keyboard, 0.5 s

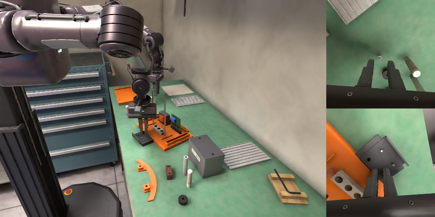R -82 475 708, 0 100 0, -100 0 -2, 9. L -37 442 1041, 0 100 0, -35 0 -94, 24. Base. Camera 1329, 0 46 89, 100 0 0

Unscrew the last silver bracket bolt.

R> q45 z15
